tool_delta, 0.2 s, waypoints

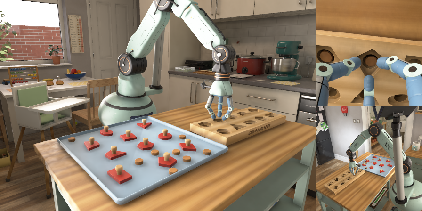R 256 287 897, 0 100 0, 98 0 21, 29, tips 0 -23 146, 19 11 146, -19 11 147. Base. Camera 1224, 0 26 97, 100 0 0

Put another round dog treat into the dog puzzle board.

R495490483500500494501t500500500i500500500m499501500
